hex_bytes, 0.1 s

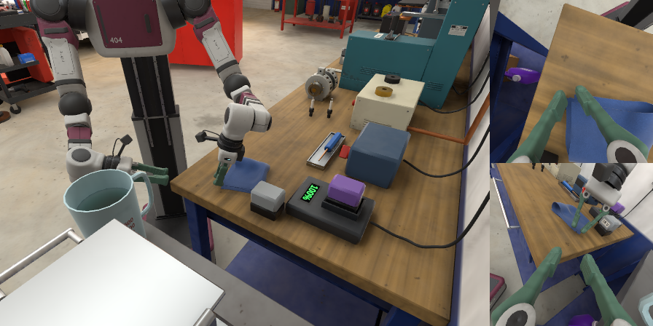R -235 518 641, 91 37 18, 27 -21 -94, 34. L -74 541 661, -28 96 0, -3 0 100, 16. Camera 1453, 0 59 81, 100 0 0

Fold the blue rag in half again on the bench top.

800800800800800800A8F800800800800800800D68
